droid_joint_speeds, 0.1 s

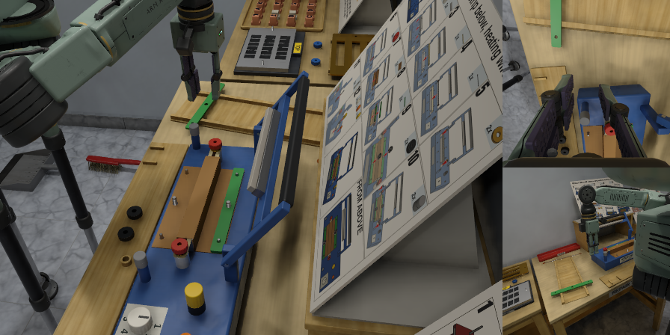R joints 67 104 -63 126 118 -101 -18, 562 5 151, 0 1 -100, 100 -9 0, 32. Torso joints 586. Base. Camera 793 -822 660, -13 76 -64, 99 14 -4

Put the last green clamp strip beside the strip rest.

[0.38, -0.07, -0.05, -0.23, -0.13, -0.12, -0.70, 0.73, -0.005, 0.000, 0.000, 0.00]
